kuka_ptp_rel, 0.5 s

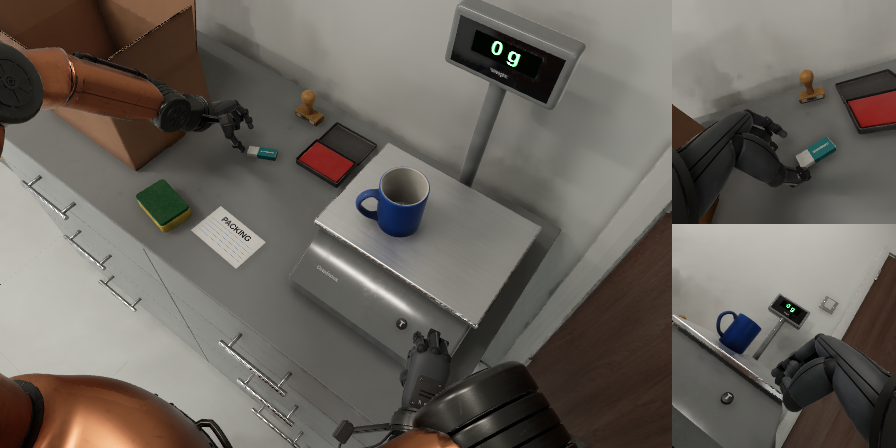R joints 19 60 -18 126 -50 -98 1, 472 -202 988, 71 41 -58, 61 6 79, 0, tips 18 37 68, 15 40 105, 5 36 63, -8 33 56. L joints 28 64 7 71 -39 -2 39, 659 322 904, 19 -38 -91, -89 -46 0, 34, tips 13 -7 104, 13 -70 105, 5 -37 62, -9 -34 55. Torso joints 231. Camera 174 -274 1705, 44 33 -83, 61 -79 1

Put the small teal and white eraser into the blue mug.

R: PTP_REL {A1 4.32, A2 -6.83, A3 -6.79, A4 -5.97, A5 -8.58, A6 2.59, A7 11.66}
L: PTP_REL {A1 0.14, A2 5.57, A3 -0.29, A4 -4.71, A5 0.07, A6 -1.00, A7 -0.67}
L: GRIP(22.3)
L: SET_thumb({thumb_x 0.0, thumb_y -0.3, thumb_z -0.1})
L: SET_index({index_x 0.0, index_y 2.2, index_z -0.1})
L: SET_middle({middle_x 0.3, middle_y -0.1, middle_z -0.1})
L: SET_ring({ring_x 0.8, ring_y -0.2, ring_z -0.5})
